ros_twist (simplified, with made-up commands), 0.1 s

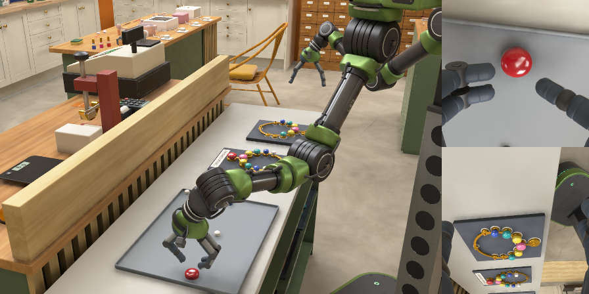R 700 -229 992, -14 22 -97, -84 -54 0, 126, tips 0 -75 146, 12 74 147, -12 74 147. L 96 833 857, -2 -2 -100, 84 54 -3, 37, tips 0 28 130, 12 -26 131, -12 -27 130. Base. Camera -712 1380 1608, 72 -57 -41, -62 -79 0

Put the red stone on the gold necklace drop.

right_twist: {linear: {x: 0.000, y: 0.000, z: 0.000}, angular: {x: 0.00, y: 0.00, z: 0.00}}
right_gripper: {position: 0.126}
right_thumb: {thumb_x: 0.000, thumb_y: 0.000, thumb_z: 0.000}
right_index: {index_x: 0.000, index_y: 0.000, index_z: 0.000}
right_middle: {middle_x: 0.000, middle_y: 0.000, middle_z: 0.000}
left_twist: {linear: {x: -0.006, y: 0.007, z: -0.002}, angular: {x: -0.01, y: -0.02, z: 0.03}}
left_gripper: {position: 0.037}
left_thumb: {thumb_x: 0.000, thumb_y: 0.000, thumb_z: 0.000}
left_index: {index_x: 0.000, index_y: 0.000, index_z: 0.000}
left_middle: {middle_x: 0.000, middle_y: 0.000, middle_z: 0.000}
cmd_vel: {linear: {x: 0.000, y: 0.000}, angular: {z: 0.00}}
